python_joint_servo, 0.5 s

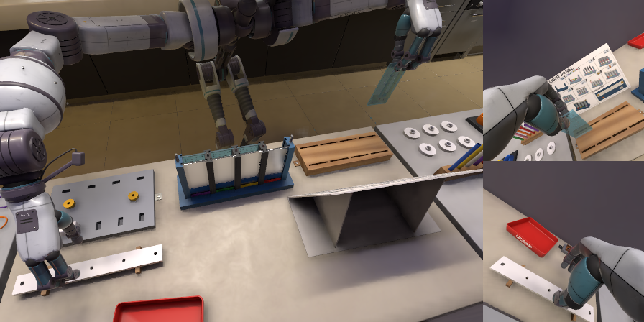R joints -12 111 42 71 101 -49 8, 821 -722 102, 3 0 -100, 98 -18 3, 59, tips 22 19 153, 30 98 155, 5 98 154. L joints 152 55 -83 108 86 -83 44, 730 212 322, 5 -1 -100, -98 18 -5, 0, tips 21 -48 153, 30 -68 154, 6 -68 154. Torso joints 286. Camera 1136 -459 669, -57 27 -78, 40 91 2
right.servo_j([-0.216, 1.935, 0.736, 1.234, 1.763, -0.849, 0.131])
right.gripper.move(0.059)
right.move_thumb(0.022, 0.019, 0.153)
right.move_index(0.030, 0.098, 0.155)
right.move_middle(0.005, 0.098, 0.154)
left.servo_j([2.654, 0.960, -1.450, 1.877, 1.499, -1.454, 0.766])
left.gripper.move(0.000)
left.move_thumb(0.021, -0.048, 0.153)
left.move_index(0.030, -0.068, 0.154)
left.move_middle(0.006, -0.068, 0.154)
torso.move(0.286)

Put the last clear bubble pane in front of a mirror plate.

right.servo_j([-0.211, 1.933, 0.736, 1.236, 1.761, -0.853, 0.132])
right.move_thumb(0.022, 0.018, 0.153)
left.servo_j([2.622, 0.776, -1.377, 1.856, 1.453, -1.521, 0.925])
left.move_thumb(0.022, -0.060, 0.149)
left.move_index(0.030, -0.060, 0.151)
left.move_middle(0.006, -0.064, 0.152)
torso.move(0.284)
